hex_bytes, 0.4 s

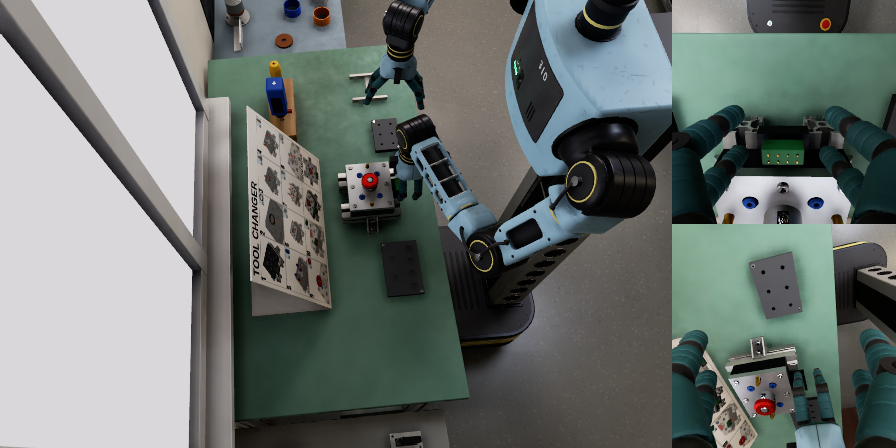R 119 1076 825, -2 99 -14, 99 0 -13, 112, tips 19 -66 131, 19 66 131, -19 66 131, -19 -66 131. L 148 1189 647, 0 100 0, 8 0 -100, 61, tips 19 39 132, 19 -38 131, -19 -38 131, -19 38 131. Base. Camera 2106, -2 91 41, 100 2 0

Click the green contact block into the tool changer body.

80080080080080080000080080080080080080080080080080080080081A8745358008008000008008E880180071C80080071E8018008E2800800800800
